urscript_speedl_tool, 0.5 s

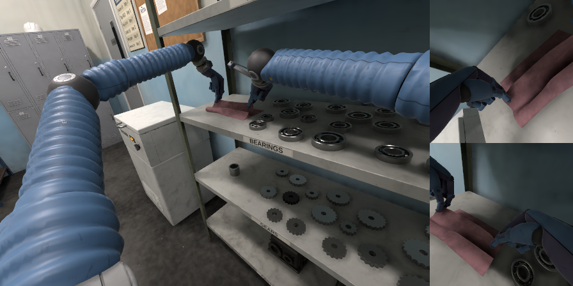R 109 226 752, -35 84 41, 66 -9 75, 0, tips 17 36 144, 15 48 142, 7 36 71, -9 36 58. L -30 225 911, -13 99 -11, -75 -17 -64, 0, tips 17 -43 143, 15 -52 142, 6 -37 68, -9 -35 58. Camera 1253, -7 45 89, 99 16 0

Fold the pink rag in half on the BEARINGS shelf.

speedl(in_tool([-0.020, 0.044, 0.013, -0.02, 0.04, -0.01]), a=5) # right
rq_move(254) # right
set_thumb([0.000, 0.000, 0.000]) # right
set_index([0.000, 0.000, 0.000]) # right
set_middle([0.000, 0.000, 0.000]) # right
set_ring([0.000, 0.000, 0.000]) # right
speedl(in_tool([0.001, -0.050, 0.007, -0.05, 0.00, 0.00]), a=5) # left
rq_move(255) # left
set_thumb([0.000, 0.000, 0.000]) # left
set_index([0.000, 0.000, 0.000]) # left
set_middle([0.000, 0.000, 0.000]) # left
set_ring([0.000, 0.000, 0.000]) # left
